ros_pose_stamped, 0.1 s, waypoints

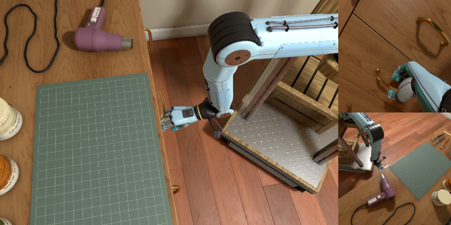R 640 -458 472, 35 -36 -87, 61 -61 50, 31, tips 15 24 124, 21 70 126, 4 70 125, -12 70 122, -28 73 109. Camera 973 -278 1425, -37 -21 -90, -57 82 5
pose: {position: {x: 0.6402, y: -0.4581, z: 0.4715}, orientation: {x: 0.893, y: 0.368, z: 0.098, w: 0.240}}
gripper: {position: 0.0312}
thumb: {thumb_x: 0.0152, thumb_y: 0.0236, thumb_z: 0.1244}
index: {index_x: 0.0210, index_y: 0.0698, index_z: 0.1256}
middle: {middle_x: 0.0040, middle_y: 0.0698, middle_z: 0.1251}
ring: {ring_x: -0.0124, ring_y: 0.0702, ring_z: 0.1217}
little: {little_x: -0.0276, little_y: 0.0726, little_z: 0.1093}

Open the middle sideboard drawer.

pose: {position: {x: 0.6610, y: -0.4790, z: 0.4359}, orientation: {x: 0.891, y: 0.373, z: 0.096, w: 0.239}}
gripper: {position: 0.0316}
thumb: {thumb_x: 0.0153, thumb_y: 0.0235, thumb_z: 0.1244}
index: {index_x: 0.0209, index_y: 0.0703, index_z: 0.1254}
middle: {middle_x: 0.0040, middle_y: 0.0698, middle_z: 0.1244}
ring: {ring_x: -0.0125, ring_y: 0.0711, ring_z: 0.1217}
little: {little_x: -0.0275, little_y: 0.0730, little_z: 0.1094}
